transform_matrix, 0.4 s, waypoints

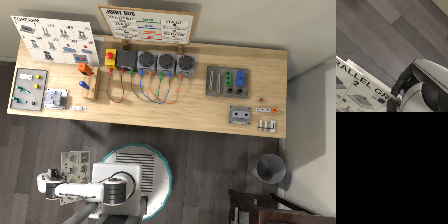R 8 576 238, 4 -49 -87, -7 87 -49, 0, tips 24 55 154, 27 74 157, 10 63 90, -14 59 80, -31 59 73. Base. Camera 322 -262 2205, 14 1 -99, 5 -100 0
matrix: -0.997 -0.070 0.043 0.008 -0.082 0.867 -0.491 0.576 -0.003 -0.493 -0.870 0.238; gripper: 0.000; thumb: 0.024 0.055 0.154; index: 0.027 0.074 0.157; middle: 0.010 0.063 0.090; ring: -0.014 0.059 0.080; little: -0.031 0.059 0.073
base: 0.000 0.000 0.000

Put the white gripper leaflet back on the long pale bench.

matrix: -0.997 -0.069 0.043 0.009 -0.081 0.858 -0.507 0.576 -0.002 -0.509 -0.861 0.259; thumb: 0.027 0.077 0.142; index: 0.032 0.052 0.142; middle: 0.010 0.064 0.089; ring: -0.014 0.061 0.079; little: -0.031 0.060 0.072
